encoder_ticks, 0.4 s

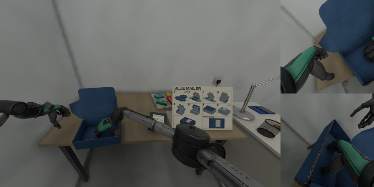R joints 75 -2 -79 48 88 -50 -56, 562 157 767, 17 2 -99, -4 100 1, 72, tips 11 6 124, 21 95 125, 4 91 125, -12 93 122, -28 94 107. L joints 32 52 -7 98 53 -70 13, 578 376 895, 7 -11 -99, -100 0 -7, 67, tips 15 -6 125, 21 -88 125, 4 -88 125, -12 -89 122, -27 -90 109. Torso joints 215. Base. Camera 160 -9 1290, 86 -9 -50, -9 -100 1
2897,2021,1150,2594,3051,1474,1409,72,11,6,124,21,95,125,4,91,125,-12,93,122,-28,94,107,2410,2640,1965,3159,2653,1252,2198,67,15,-6,125,21,-88,125,4,-88,125,-12,-89,122,-27,-90,109,215,0,0,2048

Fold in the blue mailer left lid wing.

2880,2013,1156,2558,3062,1479,1372,74,15,3,125,21,91,125,4,91,125,-12,93,122,-28,94,107,2659,2550,1896,2811,2773,1203,1960,65,15,-6,125,21,-87,125,4,-85,125,-12,-85,122,-27,-88,110,214,0,0,2048
